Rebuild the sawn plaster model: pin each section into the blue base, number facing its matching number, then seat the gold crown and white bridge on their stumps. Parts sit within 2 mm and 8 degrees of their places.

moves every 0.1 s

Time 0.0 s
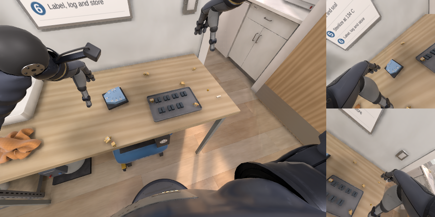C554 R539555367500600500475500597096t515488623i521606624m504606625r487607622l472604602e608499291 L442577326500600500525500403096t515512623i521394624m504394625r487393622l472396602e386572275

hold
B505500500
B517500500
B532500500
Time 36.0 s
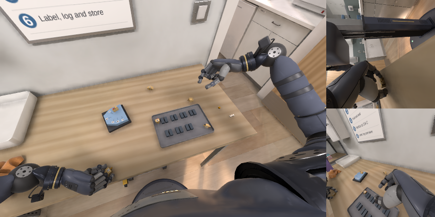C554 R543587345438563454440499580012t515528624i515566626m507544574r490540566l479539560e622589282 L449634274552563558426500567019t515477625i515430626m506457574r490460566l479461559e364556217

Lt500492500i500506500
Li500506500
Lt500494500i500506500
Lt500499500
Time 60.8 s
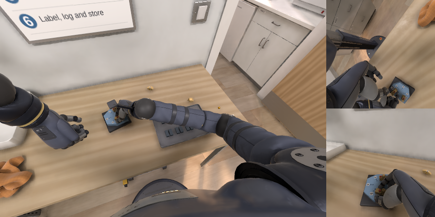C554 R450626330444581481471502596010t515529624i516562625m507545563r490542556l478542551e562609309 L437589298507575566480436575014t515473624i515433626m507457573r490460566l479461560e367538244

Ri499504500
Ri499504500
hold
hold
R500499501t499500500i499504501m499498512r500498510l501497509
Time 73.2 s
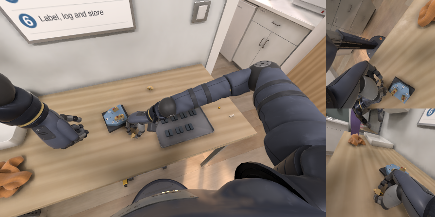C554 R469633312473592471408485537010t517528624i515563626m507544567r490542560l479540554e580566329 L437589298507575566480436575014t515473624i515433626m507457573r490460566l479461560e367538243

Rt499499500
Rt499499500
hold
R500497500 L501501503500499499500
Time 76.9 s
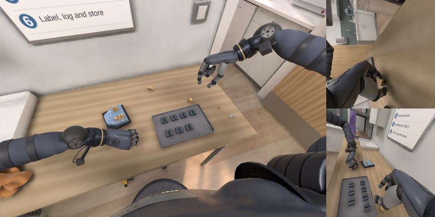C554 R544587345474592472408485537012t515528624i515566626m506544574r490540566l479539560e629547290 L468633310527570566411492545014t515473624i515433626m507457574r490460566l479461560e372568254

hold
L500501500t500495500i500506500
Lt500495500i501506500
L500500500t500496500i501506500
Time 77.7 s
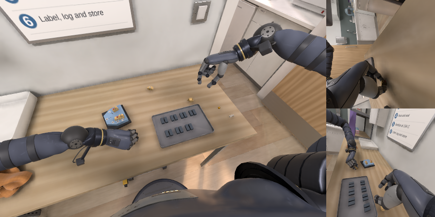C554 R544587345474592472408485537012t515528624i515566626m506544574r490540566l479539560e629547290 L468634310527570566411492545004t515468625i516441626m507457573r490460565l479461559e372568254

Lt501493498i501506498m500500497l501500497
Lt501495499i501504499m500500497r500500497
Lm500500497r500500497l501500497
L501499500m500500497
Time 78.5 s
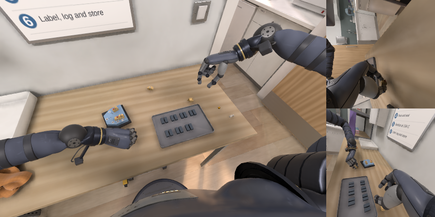C554 R544587345474592471408485537012t515528624i515566626m506544574r490540566l479539560e629547290 L469630310527570566411492545004t515467625i516441626m507457568r490459560l479460554e371567253

L501487500
L500491500
L500496500
hold
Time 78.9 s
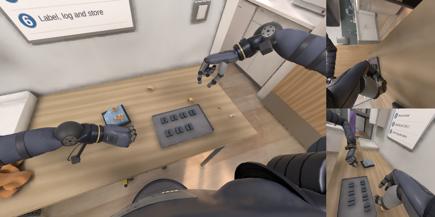C554 R544587345474592472408485537012t515528624i515566626m506544574r490540566l479539560e629547290 L469626310527570566411492545004t515467625i516441626m507457568r490459560l479460554e371564253

hold
L499499501498499497500
L497499502497497494500
L494498503495493489500
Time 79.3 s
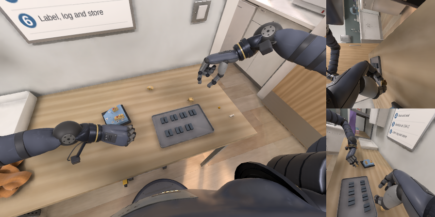C554 R544587345474592472408485537012t515528624i515566626m506544574r490540566l479539560e628547290 L468626311528571565410497543004t515467625i516441626m507457568r490459560l479460554e370564252

L492497505492490485500
L490496507490488481500
L489496507490486478500
L488496507489485477500t501493498i501506498m500499499r500499499
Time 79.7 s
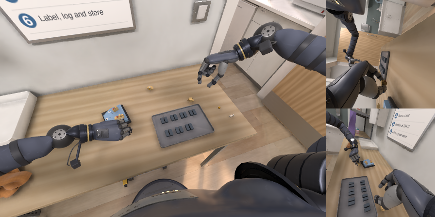C554 R544587345474592471408485537012t515528624i515566626m506544574r490540566l479539560e629547290 L464624314538570560408532521004t515467625i516441626m507457568r490459560l479460554e369571242

L488496508488484478500t501492498i501507498m500499498l500499499
L489496508488483479500t501491497i501508497m500499498r500499498l500499498
L489496507487481481500t501490497i501509497m500500497
L490496507487480482500t501489496i501510496r499499498l500499498
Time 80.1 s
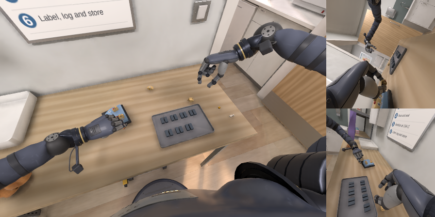C554 R544587345474592471408485537012t515528624i515566626m506544574r490540566l479539560e629547290 L459622317544569557421560488004t516467624i516441625m507455565r490458558l479459552e370580231

L491496508486480483500t501488496i501511496m500500498
L491496507485481484500r500499498
L490495507484481485500t501491497i502509497r500499499l500500499
L490495508483482486500t501489497i502510497
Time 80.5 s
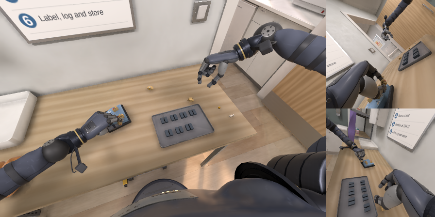C554 R544587345474592471408485537012t515528624i515566626m506544574r490540566l479539560e629547290 L454620320544572553446569452003t516467624i516441625m507455563r490457556l478458551e371584224

L490495508481482486500t500493498i501507498
L490495509480483487500t500495499i500504499m500500501r500500501l501500501
L490495509479484488500i500505499m500500502r500501502l501501502
L490495509478486488500
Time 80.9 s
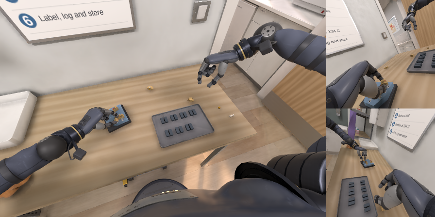C554 R544587345474592472408485537012t515528624i515566626m506544574r490540566l479539560e629547290 L451619323547578542471559424004t515467624i516441626m507455564r490457557l478458552e370580226

L490495509477488488500m500500502r500501502l500501502
L489495509476490487500
L488496509476492487500
L489497509477495488500t500493498i501507498
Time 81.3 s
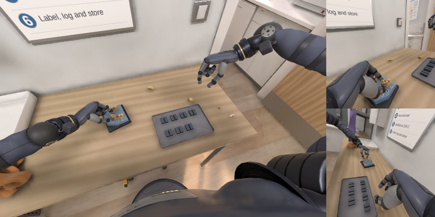C554 R544587345474592472408485537012t515528624i515566626m506544574r490540566l479539560e629547290 L446617327559579518495526404004t515467624i516441626m507455566r490458559l478459554e367569233

L490498509478496488500t501491497i502509497m500500499r500500499l501499499
L492501507482497490500t501490497i502510497m500500498r500499498l500499498e499473519
L494506505486497493500t501492498i501509497
L496509504491498495500t500495499i500505499l500500499
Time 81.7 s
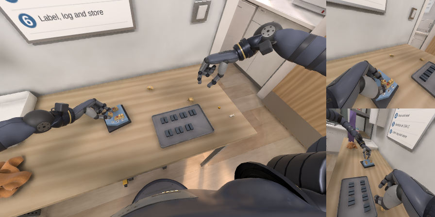C554 R544587345474592472408485537012t515528624i515566626m506544574r490540566l479539560e628547290 L443618329568573502502502400004t515467624i516441626m507455564r490457557l478459552e366558241

L498511501495499498500m499500501l501500501
L499509500t501495499r500501501l501501501
L500507500i501505498m500500502r500501502
L500505500
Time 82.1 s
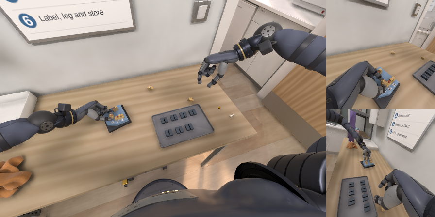C554 R544587345474592472408485537012t515528624i515566626m506544574r490540566l479539560e629547290 L443622329569572501502499400004t515467624i516441626m506455566r490458559l479459553e367560243

L500503500
hold
hold
L500501499501501499500
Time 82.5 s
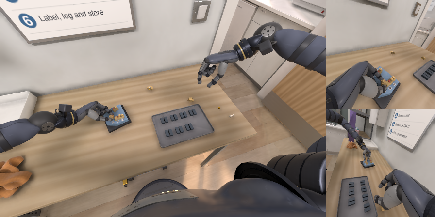C554 R544587345474592472408485537012t515528624i515566626m506544574r490540566l479539560e629547290 L443623329569572501502499400004t516467624i516441626m507455566r490458559l479460553e367560243

L501501499501502499500
L501502500501502499500
L501502500501502499500
L501502499501502499500
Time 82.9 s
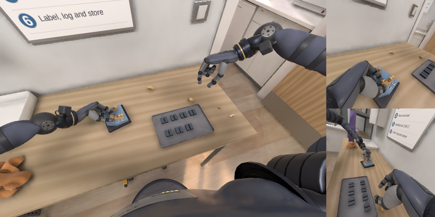C554 R544587345474592472408485537012t515528624i515566626m506544574r490540566l479539560e629547290 L443624329570571500499501400004t516467624i516441626m507455566r490458559l479460553e367561243

L500502500
L499503500
L500502500
hold
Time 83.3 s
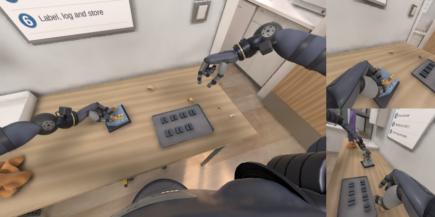C554 R544587345474592472408485537012t515528624i515566626m506544574r490540566l479539560e629547290 L443625329571571500498501400004t516467624i516441626m507455566r490458559l479460553e367562243

hold
hold
L500501500
L500502500
L500502500
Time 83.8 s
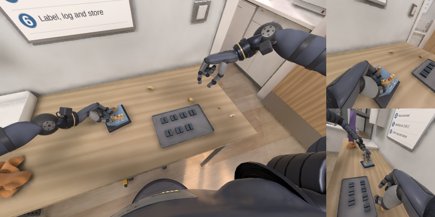C554 R544587345474592472408485537012t515528624i515566626m506544574r490540566l479539560e629547290 L443625329571571500498501400004t516467624i516441626m507455566r490458559l479460553e367563243

L501502500
hold
L500500500
hold
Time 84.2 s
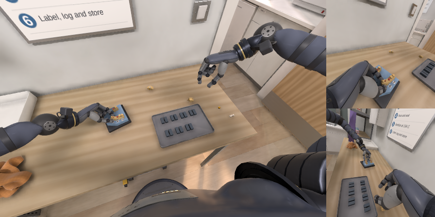C554 R544587345474592472408485537012t515528624i515566626m506544574r490540566l479539560e629547290 L443626329571571499498501400004t516467624i516441626m507455566r490458559l479460553e367563244

hold
R499502501501502498500t500494501i500505500 Lt499497499i500502499
R498505503502506496500 Lt500499500i500500501
R496510505504510493500t500495500 Lt500502500i500499500
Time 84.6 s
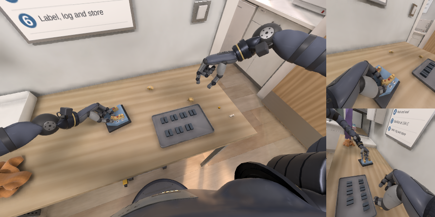C554 R543588346476594475410489543019t515523625i515570626m506544574r490540566l479539560e629547290 L443626329571571499498501400005t516467625i516439626m507455566r490458559l479460553e367563243

R495515506505514489500 L500499500t500503500i500498500
R493519508507519486500 L500495500t500504500i500497499
R492521510508521484500e495492508 L500489500t500504500i499496500
R491521510509521483500 L502482502498501502500t500502500i499496500m500500502r500500502l500500502
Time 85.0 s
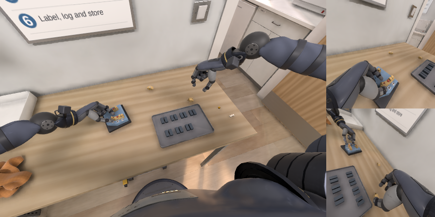C554 R541597350493599489425502566020t515522624i515570626m506544574r490540566l479539560e628545292 L443622329570571499498501400011t516472625i515436626m507455566r490458559l479460553e367562243

R490521511509522483500 L505476506495502505500l500502503
R490523512509522483500 L510475513490505508500l501502503e505479526
R490523513509522483500 L515477520486507511500m499500502r500500502l501502503
R491523513509522483500 L519479527482508515500l500500502
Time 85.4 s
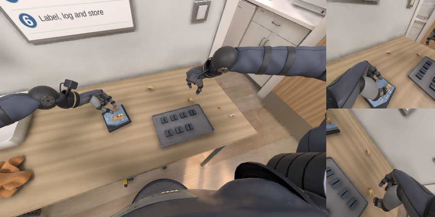C554 R538606355514599500448507585020t515522624i515571626m506544574r490540566l479539560e618541305 L447613334562577485492487401012t516472624i515435626m507455569r490458561l479462556e370553254

R491524513509522483500 L522481530480510518500m500500502r500500502l500500502
R491524512509522483500 L523481531479511519500m500500502r500500502
R492523512508522484500 L523481530479510519500m500500502l500500501
R495523510507518486500 L523482528479510518500m500500502r500500502l500499501
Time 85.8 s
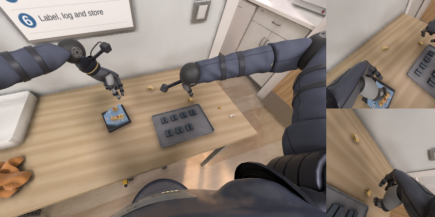C554 R535617361540592503484504599020t515522624i515571626m506544574r490540566l479539560e598542323 L457604347531580448486450415012t516472624i515434626m506456571r490459564l479462558e389543283

R497523507506514488500e460510521 L523483526480510517500m500500502r500501501
R500519504504509492500e472509513 L520486522483509515500m500500502r500501501
R502515502502505496500e486508506 L516489518485508513500r500501501l500500501
R502512500501503498500 L513491515488506511500m500500501
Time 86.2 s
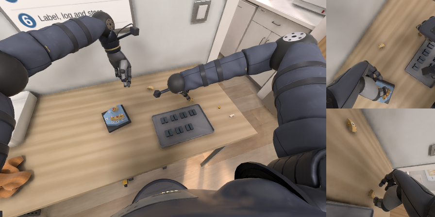C554 R535625363549587502497500600020t515522624i515571626m506544574r490540566l479539560e585546329 L464597356507567426489427432012t516472624i515434626m506456573r490460566l478461559e420540302

R502509500 L510494511492504508500m500501501
R502505500 L505496506495503505500
L501499502
hold
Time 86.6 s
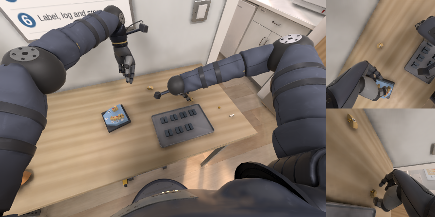C554 R536626363550587502497499600020t515522624i515571626m506544574r490540566l479539560e584548329 L466595358500563422492422438012t516472624i515434626m507457574r490460566l478461560e437542306

hold
hold
R503504500500499500500
R505508500
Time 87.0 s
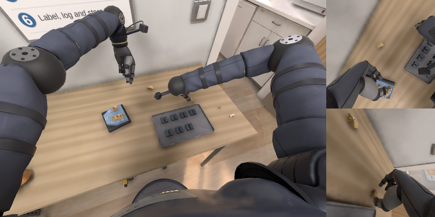C554 R537628363550587502496499600020t515522624i515571626m506544574r490540566l479539560e585548329 L466595358500563422492422438012t516472624i515434626m507457574r490460566l478461560e438542306

R507512499499499500500
R507513500
R506511500
R504507500
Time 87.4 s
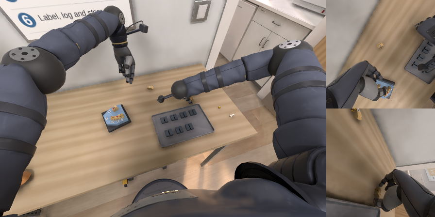C554 R539633363550587502496500600020t515522624i515570626m506544574r490540566l479539560e587551328 L466595358500563422492422437012t516472624i515434626m507457574r490460566l478461560e438542306

hold
R500501500
Ri500501500
hold
Rt500504500i500495500
R500501500t500505500
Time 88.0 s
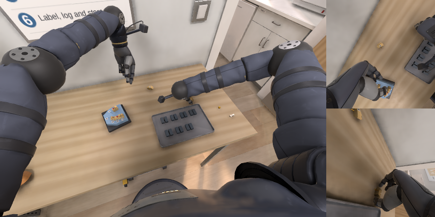C554 R539633364550587502496500600018t515524624i515569626m506544574r490540566l479539560e587551328 L466595358500563422492422437012t516472624i515434626m507457574r490460566l478461560e438542306

Ri500494500
Rt500504500i500493499
Rt500504500i501493499
Rt500504500i501493500
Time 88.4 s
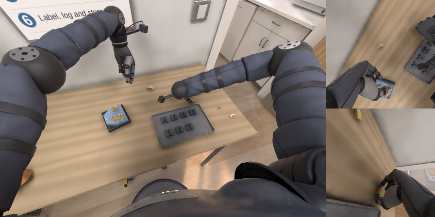C554 R539633364550587502496500600011t515528624i515564626m506544574r490540566l479539560e587551328 L466595358500563422492422437012t516472624i515434626m507457574r490460566l478461560e438542306

Rt501500500i500499500
Rt501504499i501495498m500500499r500500499l500500499
Rt501509498i501491497m500500497r500500497l500500497
Rt501511497i502489496
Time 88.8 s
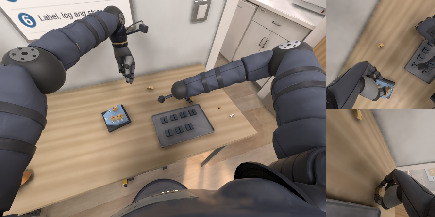C554 R539633364550587502496500600009t515529624i515562625m506544573r490540564l479539558e587551328 L466595358500563422492422437012t516472624i515434626m507457574r490460566l478461560e438542306

Rm500500497r500500497
R500499500t502511497i502489497m500500497r500500497l501501498
R500496500m500500497l501501498
R500489500t501509498i501491498m500500497r500500497l501501498
R500484500t500506499i500494499m500500497r500500497l500500498e500490499
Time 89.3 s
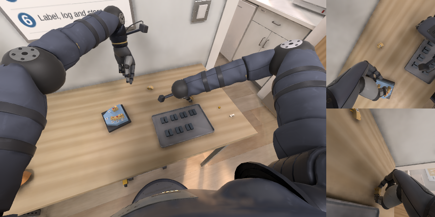C554 R539631363550587502496500600009t515529624i516562625m506544569r491540561l479540555e588550328 L466595358500563422492422437012t516472624i515434626m507457574r490460566l478461560e438542306

R500485500t500505499i500495499m500500497r500501498l500500498
R500489500t500505499
R500494501r499502500
Rl500500501
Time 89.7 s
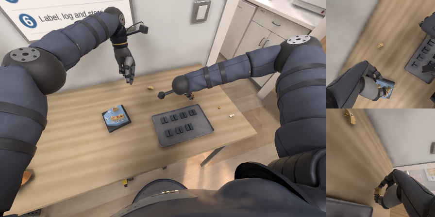C554 R540627364550587502496500600010t515529624i515562626m507544566r490541559l479540553e589548328 L466596358500563422492422437012t516472624i515434626m507457574r490460566l478461560e438543306

R500499500
hold
hold
hold
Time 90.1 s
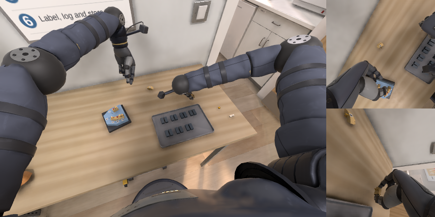C554 R540626364550587502496500600010t515529624i515562626m507544566r490542559l479541554e589547328 L466596358500563422492422437012t516472624i515434626m507457574r490460566l478461560e438543306

R495500497501496498500
R488499494503492497500
R478498490505487495500
R470498485506482493500e474498509
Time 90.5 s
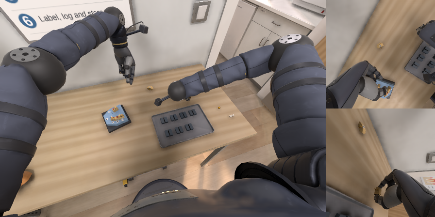C554 R534626362553584512484496599010t515529624i515562626m507544566r490542559l478541554e584548329 L466596358500563422492422437012t516472624i515434626m507457574r490460566l478461560e437542306

R463498482508477491500e468499510
R459497481509475491500e465498510
R459496479509474491500e462497508
R459497477509473490500e460499506
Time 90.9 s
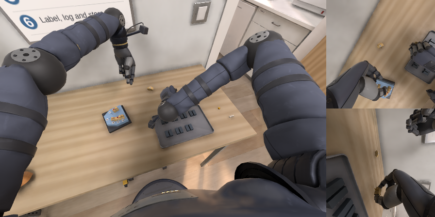C554 R515624353553571546443489582010t515529624i515562626m507544566r490542559l478541554e569547334 L466597358500563422492422437012t516472624i515434626m507457574r490460566l478461560e438542306

R460497477509473490500m500500501e459499503
R460495478509474491500e462495502
R460496478509474491500
R460497478509473490500e472505499 L501501499
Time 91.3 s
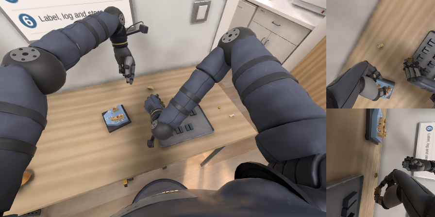C554 R498622346540558571417489555010t515529624i515562626m507544567r490542559l478541554e551546334 L466596358500563422492422437012t516472624i515434626m507457574r490460566l478461560e438542306

R460497479509473490500e486516500 L503505496
R461498482509474491500e494520499 L505510492e486506499
R466498485508476492500t500507498i501493498m500500499e498516500 L508518486e479512499
R471497487507479493500t500508498i501492498r500501499l500500499e501512499 L510525480e477511497
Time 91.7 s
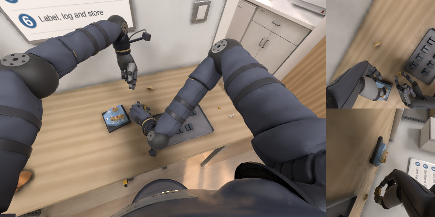C554 R479620337513541590401499514009t515529624i515562626m507544566r490542559l478541554e547552334 L469602353500563422492422438012t516472624i515434626m507457574r490460566l478461560e432545305

R479497490505485495500t501509498i502491497m500501498r500501498l500501498e502507500 L511527477
R487498493503491497500t501510498i502490497m500501498e500503500 L511526478
R494499496501495499500t501509498i501491497m500501498r500501498l500501498e501501500 L509521484
Rt501506499i500495499m500500499r500500499e502501500 L506514490
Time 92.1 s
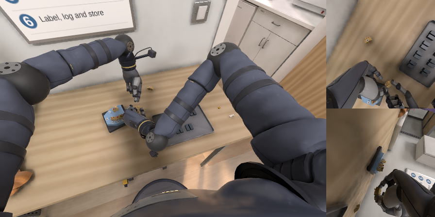C554 R473619335503537593400503502009t515529624i516562625m507545564r490543557l478542552e547555334 L473612346500563422492422437012t516472624i515434626m507457574r490460566l478461560e425549304

Rt501505499i500496499m500499501r500500501l501499501 L503507495
R500500501500500500500m500499502r500499502
Rl501499502
R500500500
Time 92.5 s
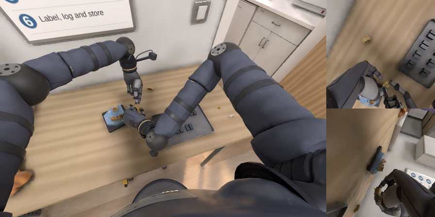C554 R473619335503537593400503501009t515529624i515562626m507544566r490542559l479541553e547555334 L473614344500563422492422437012t516472624i515434626m507457574r490460566l478461560e424550303

L500500499499500501500
L500503497
L501507493
L500510489
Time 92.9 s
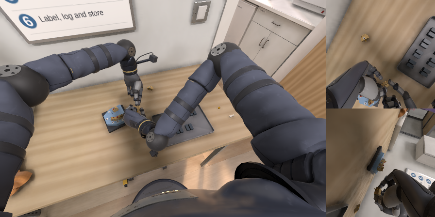C554 R473619335503537593400503501009t515529624i515562626m507544566r490542559l479541553e547555334 L474616342500562422493422438012t516472624i515434626m507457574r490460566l478461560e423551303

L499510488
L499508491
L499505494499500501500
L500503497
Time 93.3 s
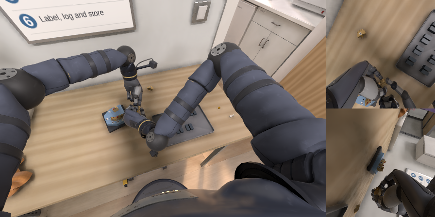C554 R473619335503537593400503501009t515529624i515562626m507544566r490542559l479541553e547555334 L473619339499562421493421438012t516472624i515434626m507457574r490460566l478461560e420552302

L501501499500500500500
hold
hold
L500499500t500495500i501505500
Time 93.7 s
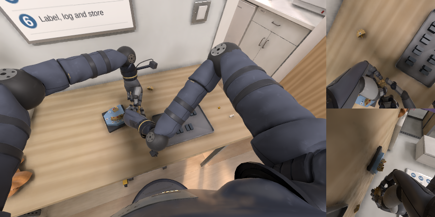C554 R473619335503537593400503502009t515529624i515562626m507544566r490542559l479541553e547555334 L473619339499562421493421438012t516472624i515434626m507457574r490460566l478461560e420552302

L501498500i501506500
Lt500495500i501506500
Lt499495500i500506500
Lt500495500i500501500
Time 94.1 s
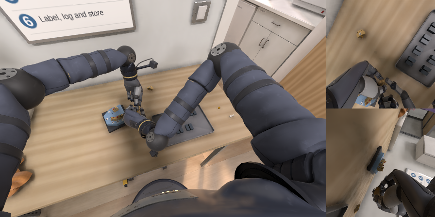C554 R473619335503537593400503501009t515529624i515563626m507544566r490542559l479541553e547555334 L473619339499562421493421438004t515467625i515439627m506457574r490460566l478461560e420552302

Lt500499500i501504499
Lt500495498i501509497m500500499r500500499l501500499
Lt501491497i502513496m500500497r500500497l501500497
Rt500504499i501496499m500500501 Lt501489496i502514495
